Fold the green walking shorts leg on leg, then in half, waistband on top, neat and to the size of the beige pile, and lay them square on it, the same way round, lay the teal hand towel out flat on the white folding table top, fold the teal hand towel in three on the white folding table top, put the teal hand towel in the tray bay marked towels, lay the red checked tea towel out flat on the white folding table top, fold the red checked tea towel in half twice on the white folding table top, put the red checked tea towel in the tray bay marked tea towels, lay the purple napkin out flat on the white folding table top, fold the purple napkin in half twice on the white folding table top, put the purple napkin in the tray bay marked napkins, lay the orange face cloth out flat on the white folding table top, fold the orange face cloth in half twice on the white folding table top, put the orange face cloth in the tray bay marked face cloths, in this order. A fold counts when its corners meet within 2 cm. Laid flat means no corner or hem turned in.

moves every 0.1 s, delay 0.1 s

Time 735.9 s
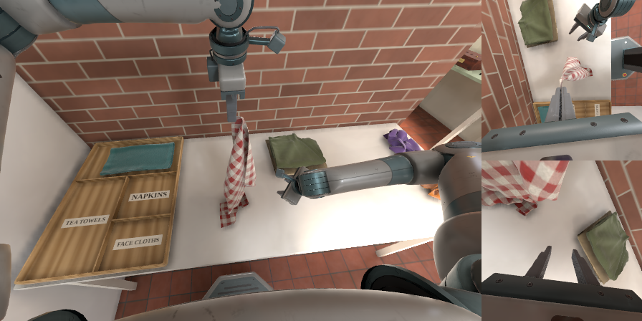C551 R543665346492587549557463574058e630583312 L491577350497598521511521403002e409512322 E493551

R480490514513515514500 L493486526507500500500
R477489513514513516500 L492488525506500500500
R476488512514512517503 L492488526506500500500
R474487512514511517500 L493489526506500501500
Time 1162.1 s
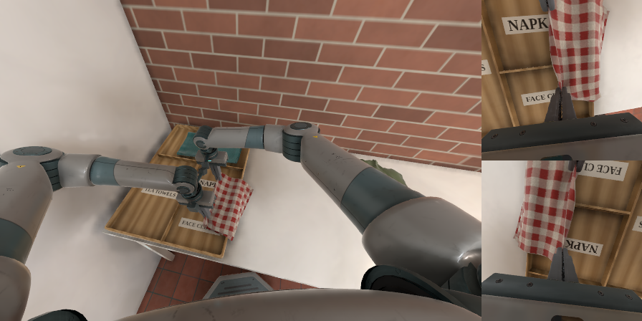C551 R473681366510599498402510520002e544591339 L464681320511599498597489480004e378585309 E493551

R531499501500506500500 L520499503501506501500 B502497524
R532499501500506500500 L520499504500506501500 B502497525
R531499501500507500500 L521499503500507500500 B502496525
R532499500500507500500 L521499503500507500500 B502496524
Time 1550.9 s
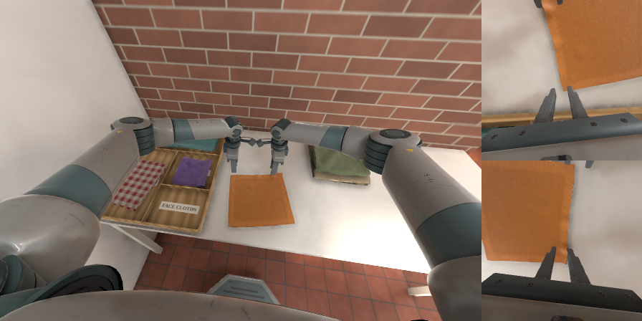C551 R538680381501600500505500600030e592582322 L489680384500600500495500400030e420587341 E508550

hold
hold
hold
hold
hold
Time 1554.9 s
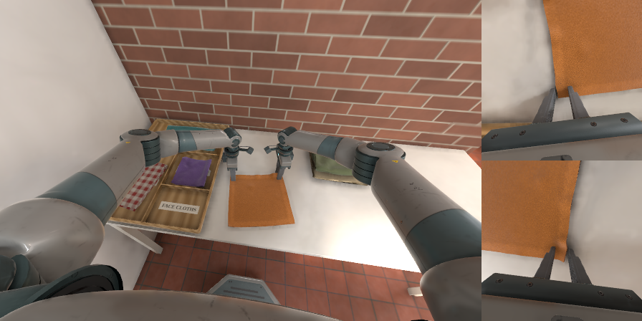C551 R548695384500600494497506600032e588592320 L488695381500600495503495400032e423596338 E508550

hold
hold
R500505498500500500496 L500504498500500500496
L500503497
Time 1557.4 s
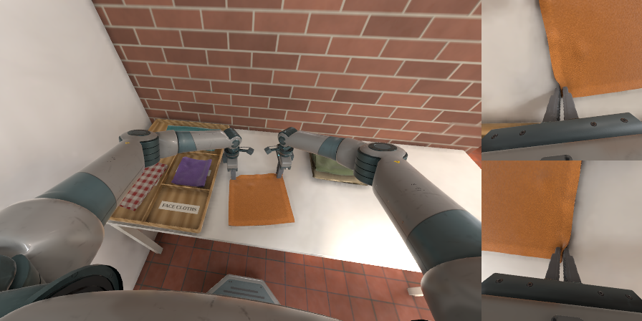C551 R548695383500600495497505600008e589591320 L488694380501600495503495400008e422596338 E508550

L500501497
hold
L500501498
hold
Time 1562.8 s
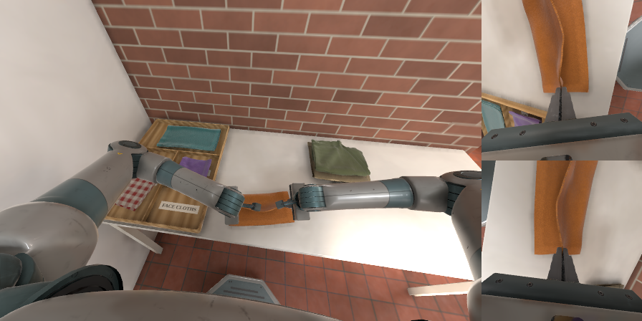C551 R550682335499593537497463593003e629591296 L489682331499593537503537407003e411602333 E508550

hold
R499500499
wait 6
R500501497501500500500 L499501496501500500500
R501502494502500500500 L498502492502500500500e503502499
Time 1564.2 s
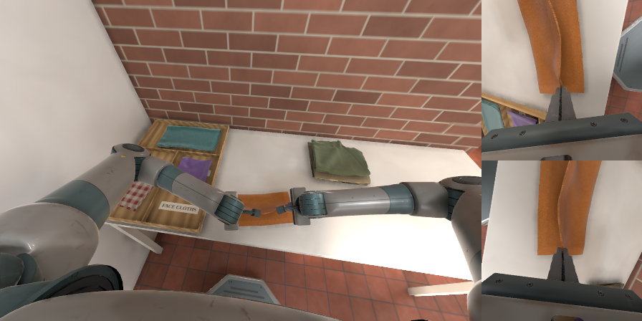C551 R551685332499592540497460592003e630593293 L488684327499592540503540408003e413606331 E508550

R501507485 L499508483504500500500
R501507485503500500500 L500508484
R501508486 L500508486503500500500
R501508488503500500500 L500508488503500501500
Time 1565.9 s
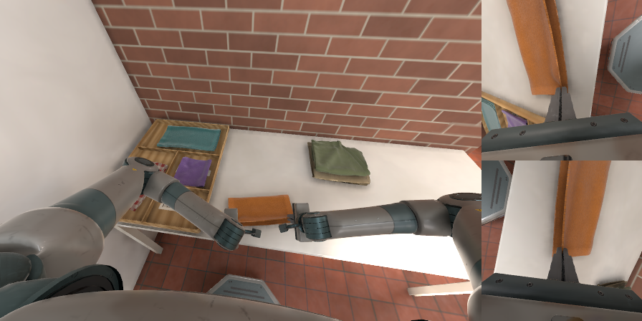C551 R552691325499589545497455589003e631600287 L488691319498589545503545411003e416614327 E508550

hold
R500497495500500500514 L499498496500500500514
R500495492499500500525 L499496492499500500526
R499493489494500500500 L499494489494500500500
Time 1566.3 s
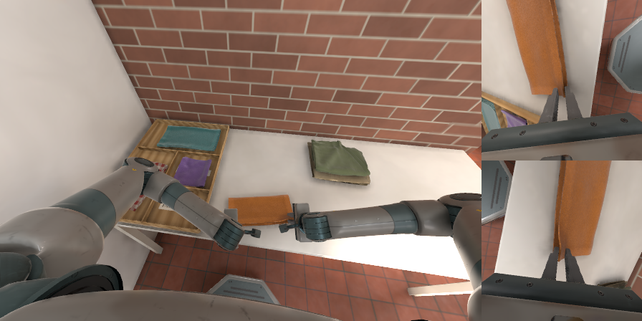C551 R552691324499589545497455589028e631600287 L488691319498589545503545411029e416614327 E508550

R499492489488500499500 L500492489488500499500e493488507
R500489491483500499500 L500488491483500499500e488480511
R499485493480500499500 L499484494481500499500e486475513
R499479497479500499500 L499478496479500499500e484471513
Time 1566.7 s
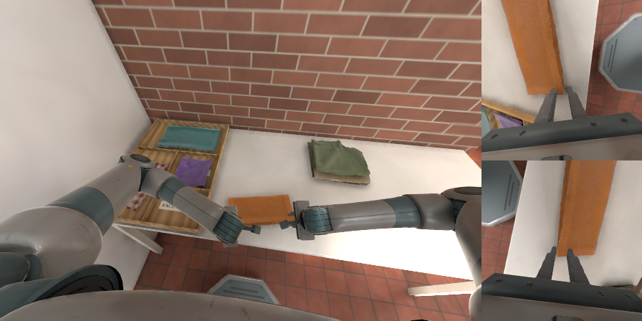C551 R553688321499594534497466594028e632596290 L488688316499594534503534406029e414612328 E508550

R499474499479500499500 L499473498479500499500
R499473500482500500500 L500473500482500499500
R499476500485500500500e495471517 L500475502485500499500
R499483500e496480512 L500483501
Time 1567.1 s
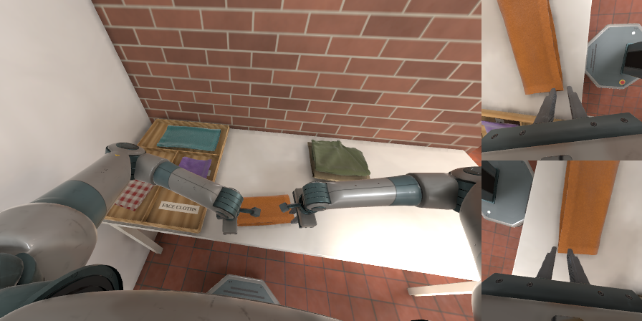C551 R553681321500599513497487599028e631586296 L488681315499599513503513401029e410603332 E508550

hold
R499496499498500500500 L500496500498500500500
hold
hold
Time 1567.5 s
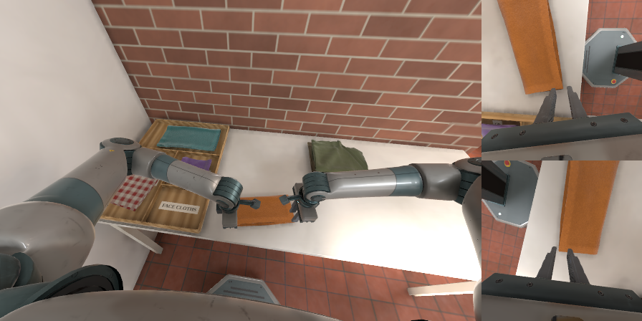C551 R552678321500600507497493600028e630581299 L488678316500600507503507400029e408599333 E508550

hold
R508496500499500500505 L505498500500496500500
R517493499499501500504 L512496502499491500505
R529489500499502500500 L520495504499485499500
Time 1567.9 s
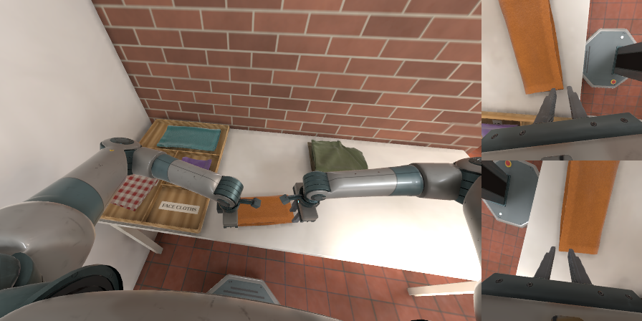C551 R553678321500600507496493600032e630581299 L489678316500600507505507400029e408599333 E508550

R537486500498503500500 L527494505498480499500
R541484500498503500500 L530494506498477499500
R542483500498503500504 L531494506498476499500
R541483500498503500500 L531494506498476499500
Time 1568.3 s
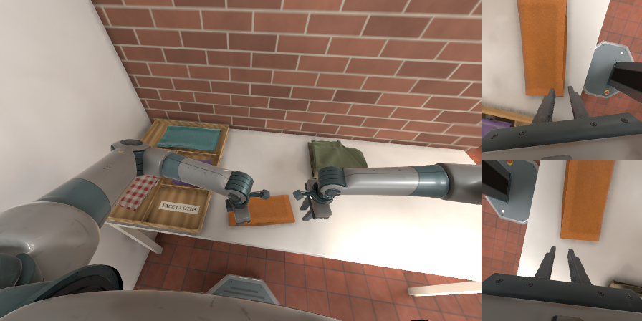C551 R564674321500600505499495600033e637576293 L497676318499600505526505404034e414601334 E508550

R540484500497503500500 L532495506498476499504
R538485500497503500503 L532495507498476499500
R537486500497503499505 L532496508498476499500
R535486501498503499500e515483480 L532497508498476499500
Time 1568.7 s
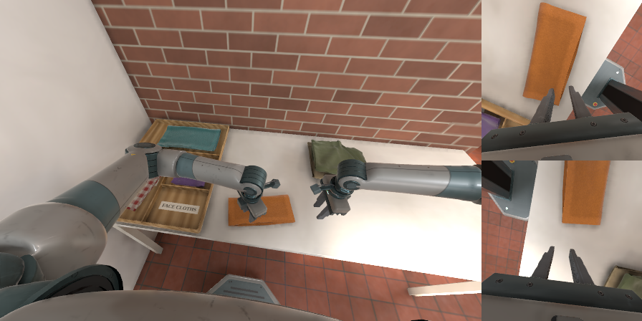C551 R577669322499600502503498600041e645570284 L507675320499600502550502413038e423605334 E508550

R534486502498503499503 L532498509499476499500
R533486503499503500500 L533500509500476500500
R532487502499503500503 L534502509501476501500
R531488502 L535503510501475501500e539507498
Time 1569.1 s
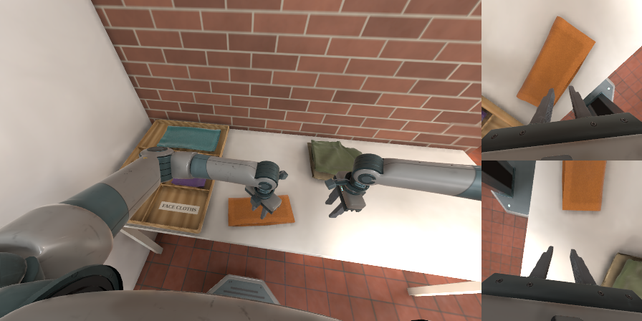C551 R588666323500600500506500600047e650566277 L517675323499600500571501429038e432608333 E508550

R529489501500502500503 L535504510501475502500
R528490501500502500500 L535505509501476502500
R526490502500503499503 L535507509502476502505
R525490501 L534508510502476502500
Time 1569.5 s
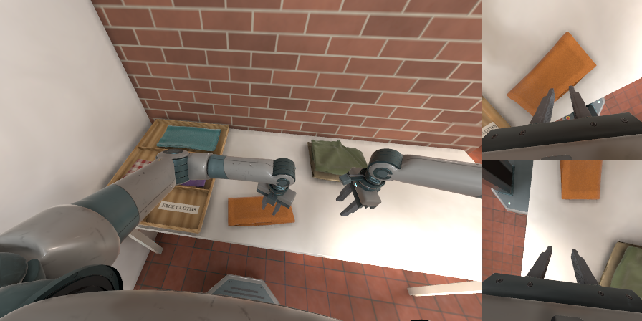C551 R597662323500600500508500600053e654563270 L528676327496600500587503451038e444610332 E508550

R525491500500503499503e506492487 L533509511502476502497
R525492501 L535509511502476501500
R525493502500502500503 L536509511502476501500
R523494503500502500500 L537510510502476501500
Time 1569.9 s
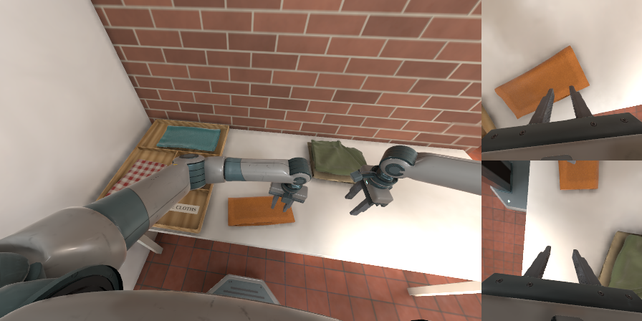C551 R605660324500600500511500599059e656561265 L539679330494600500597506475040e457612329 E508550

R521495503500502500500 L536510510501476502500
R517496502500502500500 L531510508501479501500
R512497501500502500500 L524508506501484501500
R507498501 L514505503501490500500
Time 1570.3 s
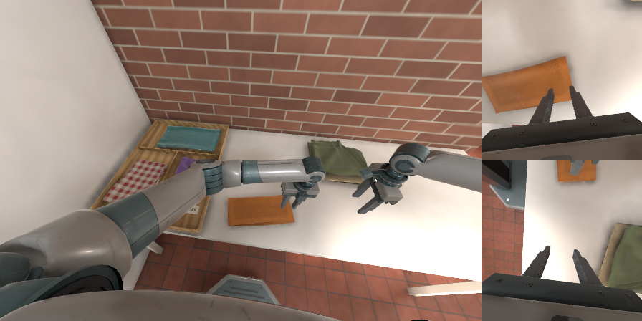C551 R612659325500600500513500599059e657560261 L550683334491600499600509500040e470613325 E508550

R502498500501501499504 L507502502
hold
R499498499500500500497
R499499499500500500500 L499499499501500500500
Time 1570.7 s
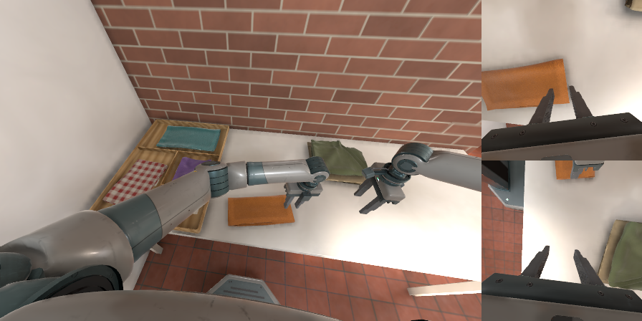C551 R613659325500600500514500599063e658559260 L553684334491600499599509506040e474613323 E508550

hold
hold
L499499499
hold
hold
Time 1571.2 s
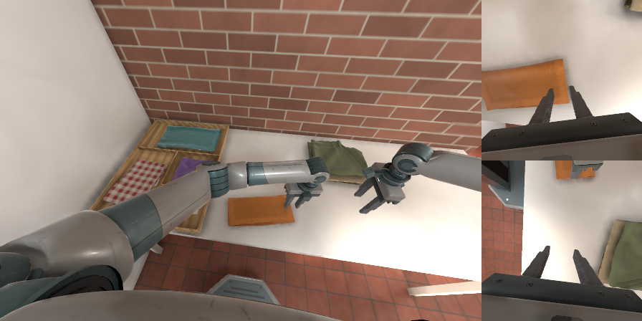C551 R613659325500600500514500599060e658560260 L553684334491600500599509506040e475613323 E508550

hold
hold
R499498499
hold
R498498499
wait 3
L499506499
L500513499
L500520498
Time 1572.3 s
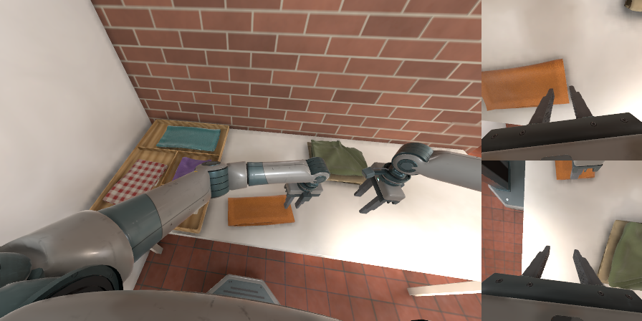C551 R613659325500600500514500599060e658559260 L553684335491600500599509506040e475613323 E508550

L500524499
L499524499
L498522499e504505495
L499517499
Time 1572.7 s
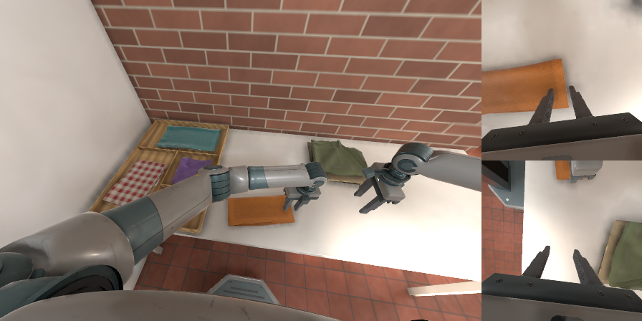C551 R613659325500600500514500599060e658560260 L553692334491600499599509506040e476616320 E508550

L499511499
L499506499
hold
hold
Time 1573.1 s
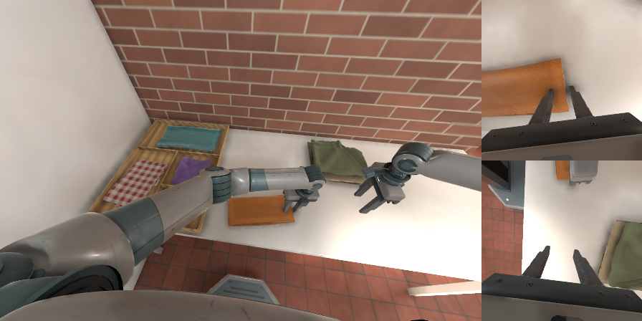C551 R613658326500600500514500599060e658559261 L554695335491600500599509506040e477616320 E508550

L498505499500500500497
L496505499500500500490
L496505499500500500495
L496505499500500500497
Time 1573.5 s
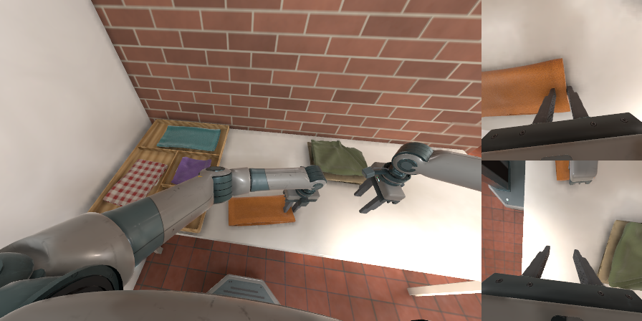C551 R613658326500600500514500599060e658559261 L553695335489599500599511506031e478615320 E508550

L494505499
L493505499500500501493
L494505499
L494505499500499501495
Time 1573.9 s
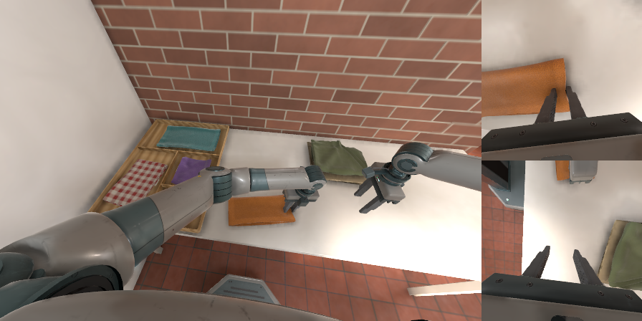C551 R613658326500600500514500599060e658559261 L553695335488599500599512506026e477615320 E508550

L493505498499499502500
L492505498
L493505498499500502500
hold
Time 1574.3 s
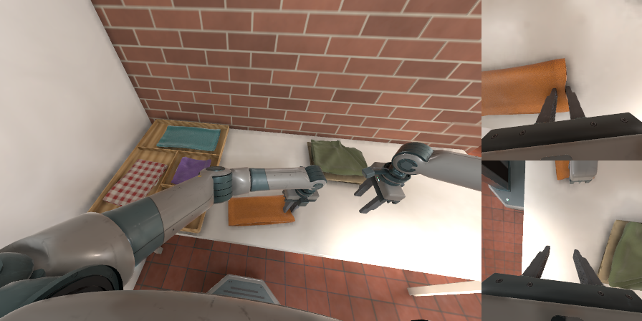C551 R613658326500600500514500599060e658559261 L552695334487599499599513506024e477615320 E508550

L495505499500500501500
L495505499
hold
hold
L495505499500500502492
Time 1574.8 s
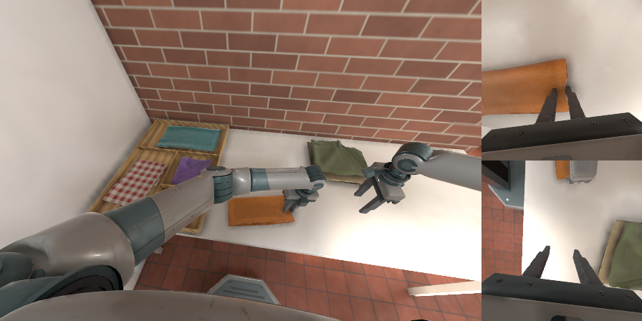C551 R613658326500600500514500599060e658559261 L551695334486599499599514506024e478615320 E508550

L496505499500500503490
L495506499500500504500
L494506499500500504491
L493506499
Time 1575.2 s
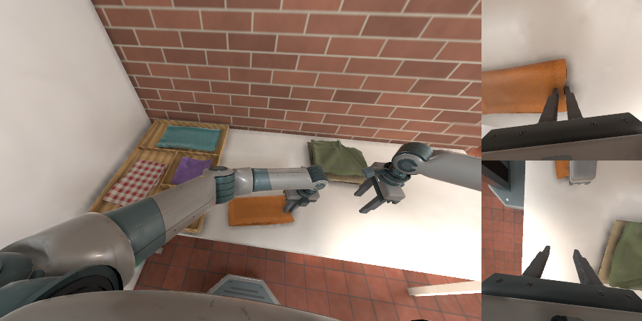C551 R613658326500600500514500599060e658559261 L551694334484599499598516506012e479615319 E508550

L492506499
L492505499500499502500
L492503499500499501494
L492502499
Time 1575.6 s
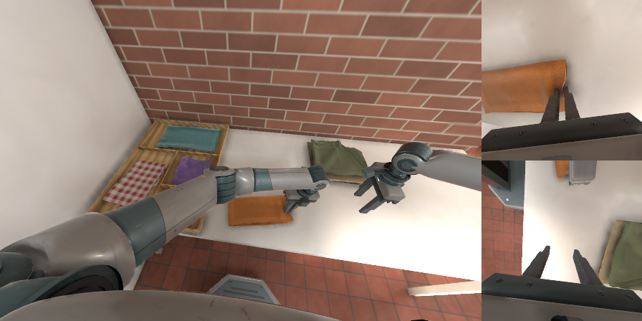C551 R613658326500600500514500599060e658559261 L551694334482598499598518506010e480614319 E508550

L492502499
L493502499
hold
hold
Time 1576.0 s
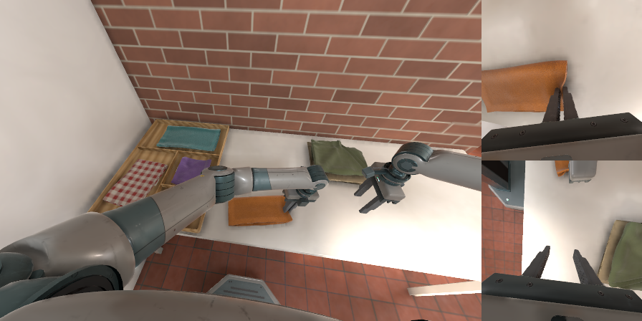C551 R613658326500600500514500599060e658559261 L550694334482598499598518506008e479614320 E508550

L496503499500500501500
hold
hold
hold
R499499499 L497502500500500499500
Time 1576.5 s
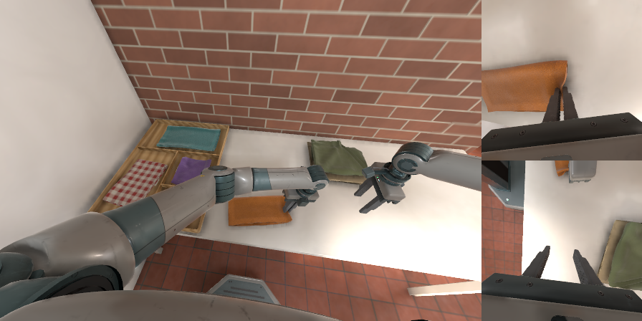C551 R613658326500600500514500599060e658559261 L549694334481598499598519506008e479614320 E508550

L497499500500500497500
L496496500500500495500
L496491500501500494500
L495486500501500493500
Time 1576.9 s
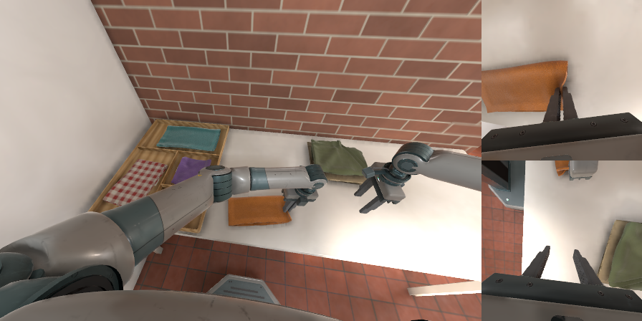C551 R613658326500600500514500599060e658559260 L549693334484599499599516506007e477615320 E508550

L495482501501500493500
L495482500500500494490
L495483500500500495500
L496488499
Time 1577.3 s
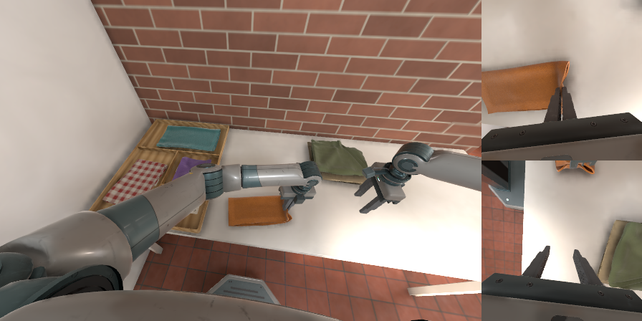C551 R613658325500600500514500599060e658559260 L548687334492600500599508506005e469615323 E508550

hold
hold
hold
hold
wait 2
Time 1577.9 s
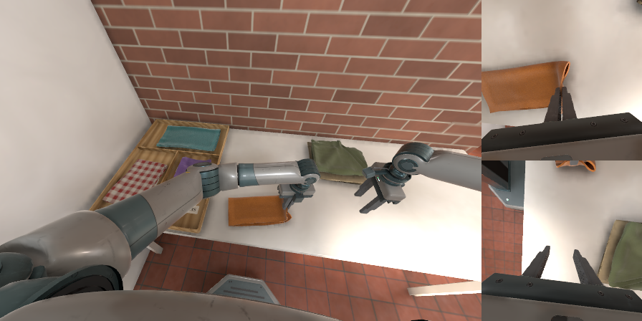C551 R613658325500600500514500599060e658559260 L547686334493600500600507506005e467615324 E508550

L495493498500499498500
L491486498500499497500e486496507
L485478498500500495500
L479472498500500493500
L475470498500500492500
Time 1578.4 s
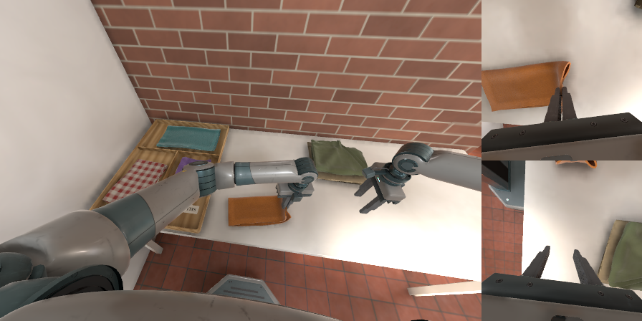C551 R613658325500600500514500599060e658559260 L545683334496600500600504507005e463615325 E508550

L471470498500500491500
L469471498500500491500
L467473498500500491500
L464476498500500491500
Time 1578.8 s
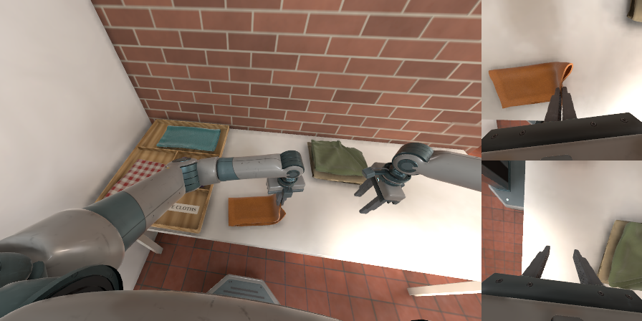C551 R613658325500600500514500599060e658559260 L536673334506600500600494506005e446615329 E508550

L461480497501500490500
L458486496501500490500
L457491495500500489500e437503492
L459498495500500490500
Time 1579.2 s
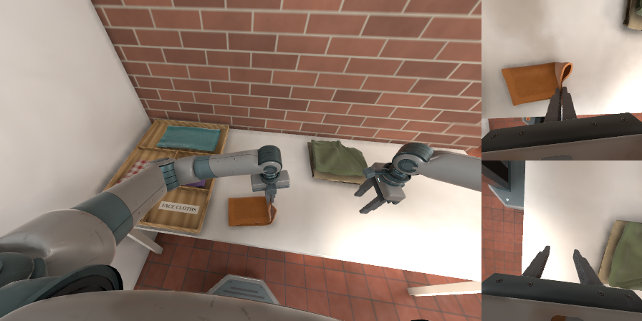C551 R613659325500600500514500599060e658559260 L526667333515599502599485506005e432616328 E508550

L462504497500500490500
L466513497500500491500
L469519497500500492500
L472521498501500492500
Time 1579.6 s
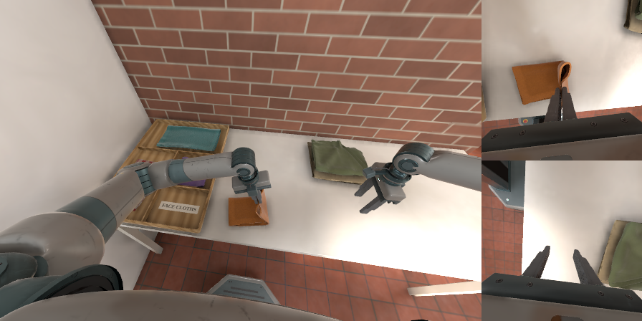C551 R613658325500600500514500599060e658559260 L515668332526597502596474506005e414617324 E508550

L473520498501500493500
L475520499501500494500
L478519498500500494500
L482517498500500495500
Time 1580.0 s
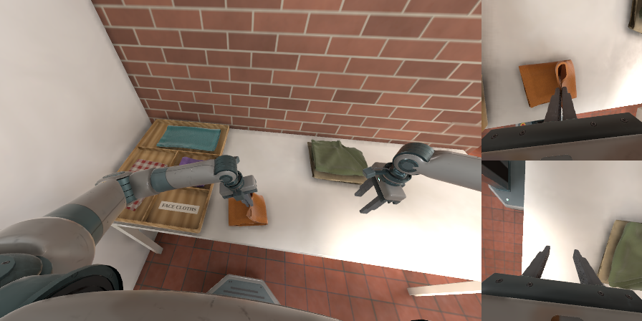C551 R614658325500600500514500599060e659559260 L506675332533594502594467506005e399620315 E508550

L485514498500500496500
L490508499501500497500
hold
hold
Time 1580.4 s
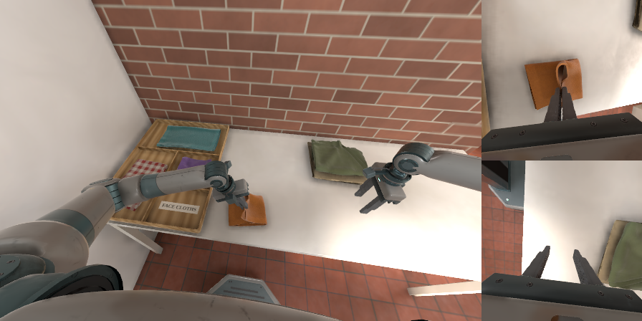C551 R614658325500600500514500599060e659559260 L501680332537593502593463506005e393621311 E508550

hold
hold
L496500498500500499500
L491502497500500498500
L486504497500500497500
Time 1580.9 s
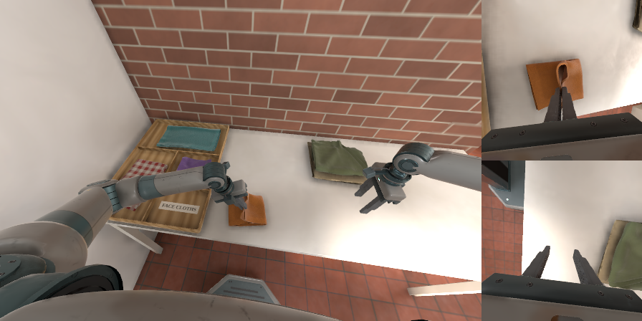C551 R614658325500600500514500599060e658559260 L500680331538593502592462506005e392621310 E508550

L482507497500500496500
L480508497500500496500
L481509498500500496500
L483509498501500496500
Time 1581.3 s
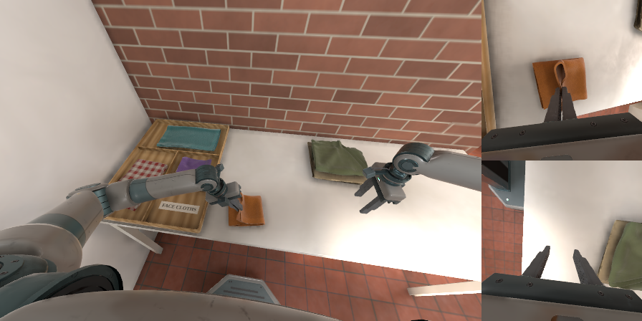C551 R614658325500600500514500599060e659559260 L496682331541591502591459506005e387621307 E508550

L485509497501500496500
L488509497501500496500e484496490
L489509498500500496500e486495491
L491509498500500496500
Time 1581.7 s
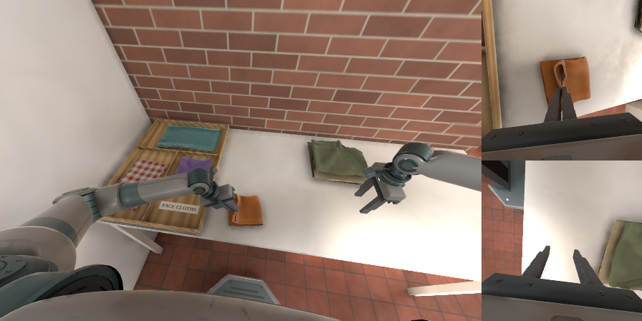C551 R614658325500600500514500599060e659559260 L491685330544590503590456506005e381620303 E508550

L493507499
L495504499
hold
hold
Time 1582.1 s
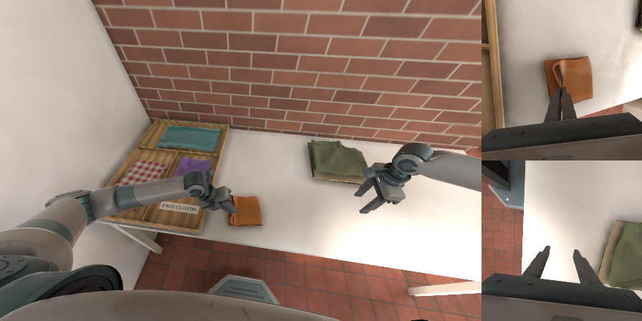C551 R614659325500600500514500599060e659560260 L489688330547588503588453506005e378619300 E508550

hold
L498502499500500498500
L497504498500500496500
L497504498
hold
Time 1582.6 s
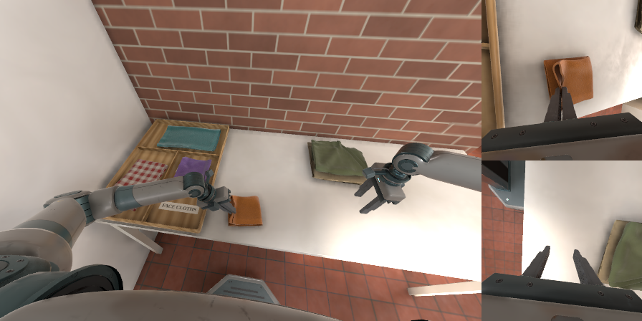C551 R614659325500600500514500599060e658560260 L489689330548587503587451506005e377619299 E508550

hold
hold
hold
L495498499500500500514
L491495499500500501531
